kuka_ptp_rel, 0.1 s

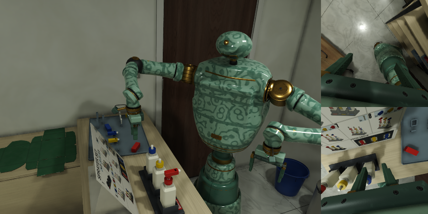R joints 112 51 -114 100 127 -93 110, 477 -287 1083, 1 1 -100, -61 -79 -1, 38. L joints 46 74 -61 144 103 -108 101, 269 282 991, 0 0 -100, 0 -100 0, 110. Torso joints 408. Base. Camera 1215 376 1694, -74 -52 -42, -58 82 1

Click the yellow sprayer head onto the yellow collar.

R: PTP_REL {A1 0.22, A2 3.81, A3 -0.16, A4 0.89, A5 -0.59, A6 -0.92, A7 -2.21}
